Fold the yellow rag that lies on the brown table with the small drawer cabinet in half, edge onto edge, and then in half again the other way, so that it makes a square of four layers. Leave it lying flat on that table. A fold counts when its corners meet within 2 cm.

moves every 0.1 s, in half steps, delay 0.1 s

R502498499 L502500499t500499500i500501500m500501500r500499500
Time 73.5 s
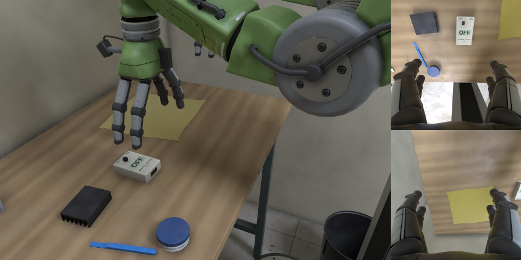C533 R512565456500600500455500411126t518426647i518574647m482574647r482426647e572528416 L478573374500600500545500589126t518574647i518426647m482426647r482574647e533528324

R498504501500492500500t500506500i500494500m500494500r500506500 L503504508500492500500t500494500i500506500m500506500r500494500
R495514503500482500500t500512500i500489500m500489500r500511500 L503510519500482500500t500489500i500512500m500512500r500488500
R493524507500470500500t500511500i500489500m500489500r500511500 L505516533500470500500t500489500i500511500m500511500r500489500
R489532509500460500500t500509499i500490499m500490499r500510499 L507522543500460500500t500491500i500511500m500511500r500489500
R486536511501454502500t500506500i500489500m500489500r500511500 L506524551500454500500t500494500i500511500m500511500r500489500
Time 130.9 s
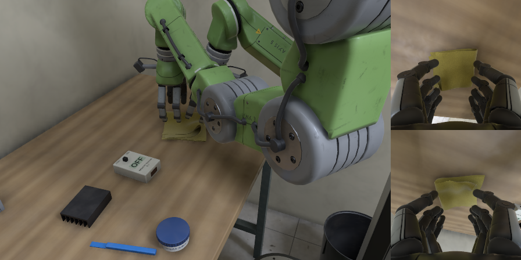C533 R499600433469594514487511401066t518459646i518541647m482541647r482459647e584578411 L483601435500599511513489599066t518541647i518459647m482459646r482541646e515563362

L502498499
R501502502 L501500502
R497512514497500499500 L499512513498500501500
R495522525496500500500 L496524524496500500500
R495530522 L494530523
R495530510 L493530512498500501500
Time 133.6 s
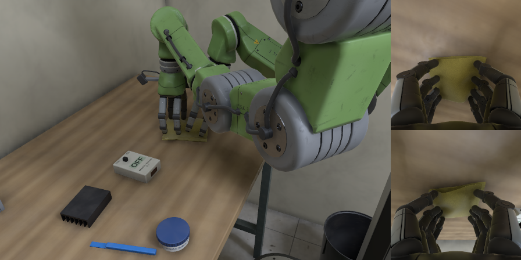C533 R498610432466594494487488402067t519459646i518542647m482541647r482459647e584582410 L482611434497599490513511599066t518541647i518459646m482459647r482541647e514558372

R501478502496500500500 L502480499494500502500i500500501
R501466497519500497500 L501468497518500498500
R500454493533500495500 L500454493533500495500m500500499
R499450491533500495500 L501452494533500495500
R500468496519500497500 L502468496519500497500
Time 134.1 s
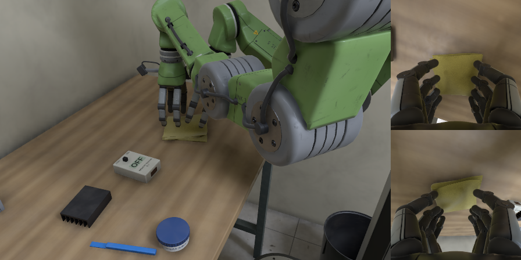C533 R498602433467594501487496401066t518459646i518541647m482541647r482459647e583579411 L482603435498600497514503599066t518541647i518459647m482459647r482540647e514559367

Re503488501 Lr500501500e498504494
L498498501500500500500
hold
hold
hold
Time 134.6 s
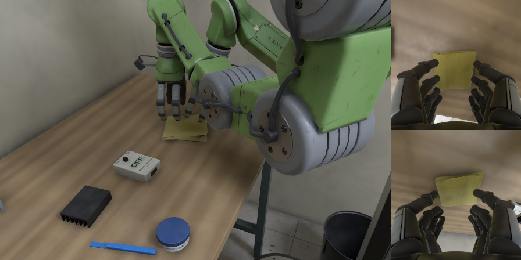C533 R498600433468595506487502401066t518459646i518541647m482541647r482459647e583578411 L482601435499600503514498599066t518541647i518459647m482459646r482541647e514560366

L502500496
R509480499 L498480494
R522448505498500497500 L487446487499500506500
R540430510497500495500 L475424476498500508500
R556434514497500492500 L461426461498500508500
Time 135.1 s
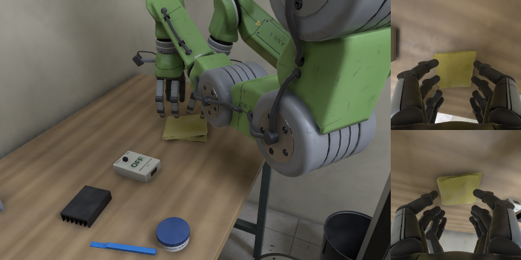C533 R501593434469595505487501401066t518459646i518541647m482541647r482459647e583573411 L480594433496600502514498599066t518541647i518459647m482459646r482541647e514555365

R553452511497500492500 L462448463
R528476506 L480476480497500502500
L494494494
hold
R502500499
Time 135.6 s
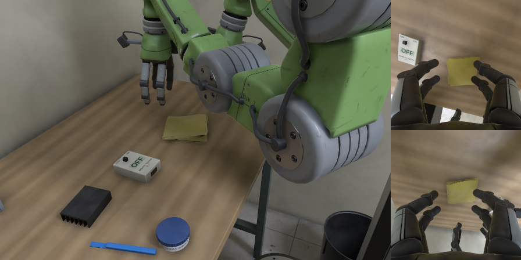C533 R509585436473596503487500401066t518459646i518541647m482541647r482459647e585567409 L474585428493600501514500599066t518541647i518459647m482459646r482541647e512550364

hold
hold
R505500497 L503498498
L503498498
hold
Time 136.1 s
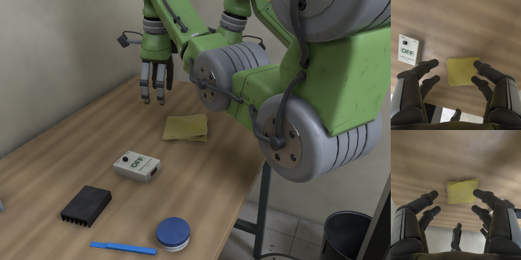C533 R510585436473596504487500401066t518459646i518541647m482541647r482459647e586567409 L474585428493600500514500599066t518541647i518459647m482459646r482541647e513550364

hold
hold
hold
hold
hold
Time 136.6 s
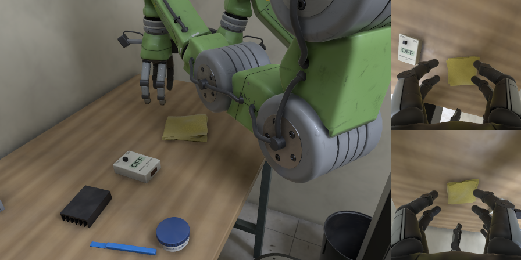C533 R510585436473596504487500401066t518459646i518541647m482541647r482459647e586567409 L475585428493600500514501599066t518541647i518459647m482459646r482541647e513550364

hold
hold
hold
hold
hold
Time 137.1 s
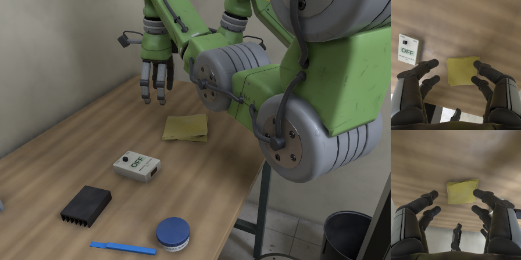C533 R510585436473596504487500401066t518459646i518541647m482541647r482459647e586567409 L475585428493600500514501599066t518541647i518459647m482459646r482541647e513550364

done
